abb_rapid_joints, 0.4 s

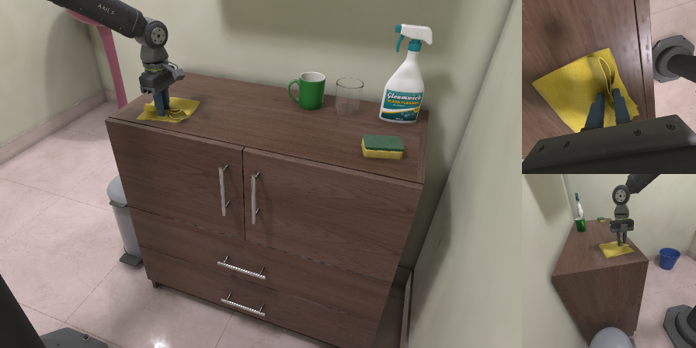R joints 23 49 76 0 55 67, 581 -238 533, 0 0 -100, -100 1 0, 18. Camera -261 -879 1042, 75 29 -59, 36 -93 0
MoveAbsJ [22.9,49.1,75.8,-0.2,55.0,67.5], vmax, fine, tool0;
g_MoveTo 17.9;

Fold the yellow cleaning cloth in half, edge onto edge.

g_MoveTo 48.0;
